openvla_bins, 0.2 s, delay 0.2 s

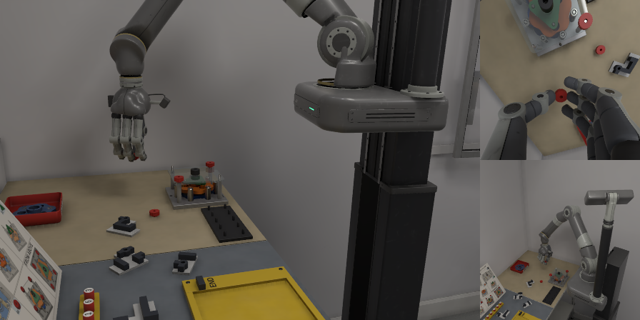R -291 -24 1258, -2 96 28, -15 27 -95, 19, tips 0 -20 175, 30 16 177, 0 23 179, -30 15 177. Base. Camera 467, 2 -96 -28

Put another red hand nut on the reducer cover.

148 125 138 130 46 104 8 128 128 128 128 128 128 128 128 128 128 128 128 128 128 128
